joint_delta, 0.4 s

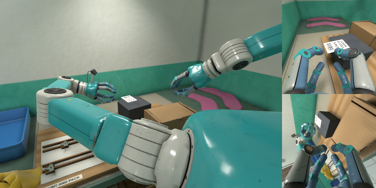R joints 142 26 -100 100 -93 24 106, 397 198 205, 37 69 -62, -83 -7 -56, 18, tips 0 -16 123, 16 0 123, 0 15 123, -15 0 123. L joints 63 81 -63 48 -8 86 -141, 545 486 114, 34 -89 -29, -59 -45 68, 36, tips 0 25 123, 25 0 123, 0 -25 123, -25 0 123. Torso joints 295. Base. Camera -200 258 415, 92 11 -37, 12 -99 0

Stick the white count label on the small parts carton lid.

R503498498503474495535501t500499500i500500500m500500500r500500500 L497498501513498484500500t500500500i500500500m500500500r500500500 B500500500
